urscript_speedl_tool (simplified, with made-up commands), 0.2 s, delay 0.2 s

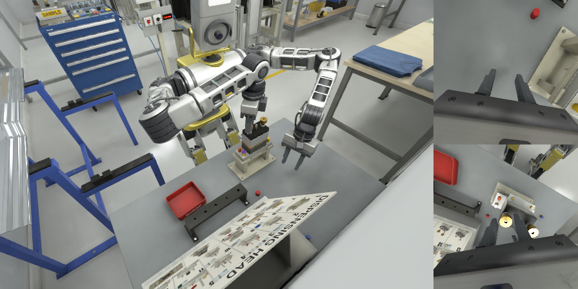R 90 479 532, 0 100 0, 29 0 96, 35. L 256 646 492, -17 97 -19, -76 0 65, 42. Base. Camera 714, -3 73 68, 100 5 0

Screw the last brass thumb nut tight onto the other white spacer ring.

right: speedl(in_tool([0.000, 0.000, 0.000, 0.00, 0.00, -0.64]), a=5)
right: rq_move(175)
left: speedl(in_tool([0.000, 0.000, 0.000, 0.00, 0.00, 0.00]), a=5)
left: rq_move(157)
set_base([0.000, 0.000, 0.00])
